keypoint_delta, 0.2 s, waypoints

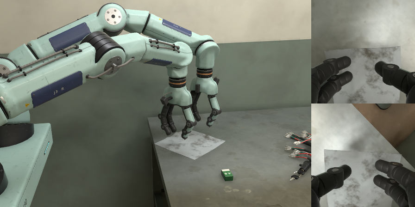R 65 529 1224, 0 100 4, -72 -3 69, 41, tips 0 -33 176, 15 31 178, -15 31 178. L 170 529 1333, -2 100 2, 72 3 -69, 41, tips 0 33 177, 15 -31 178, -15 -31 178. Camera 606, -1 32 95, 100 3 0

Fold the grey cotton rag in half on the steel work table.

R495533499510501504503500510t500500500i500500500m500500500 L497533502505500497498500504t500500500i500500500m500500500
